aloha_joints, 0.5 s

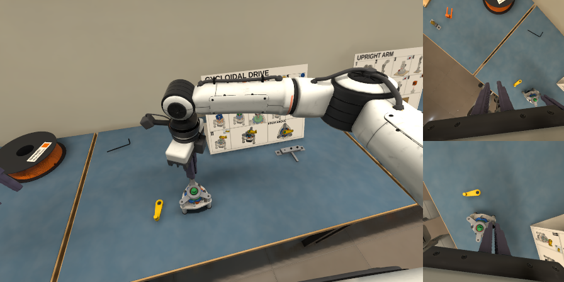R joints 84 11 -94 88 85 -85 -168, 440 5 115, 0 0 -100, 91 -41 0, 7. L joints 109 73 -83 125 -70 107 -70, 330 311 305, 0 0 -100, 82 -58 0, 21. Torso joints 388. Base. Head -9 48. Camera 148 -12 575, 66 -10 -74, -15 -99 0
[1.904, 1.282, -1.455, 2.180, -1.229, 1.868, -1.230, 0.16, 1.472, 0.197, -1.633, 1.540, 1.479, -1.490, -2.938, 0.06, 0.388, 0.000, 0.000, 0.000, -0.149, 0.839]

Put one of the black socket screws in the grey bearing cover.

[1.904, 1.282, -1.455, 2.180, -1.229, 1.868, -1.230, 0.16, 1.463, 0.185, -1.636, 1.529, 1.472, -1.482, -2.934, 0.03, 0.388, 0.000, 0.000, 0.000, -0.151, 0.838]
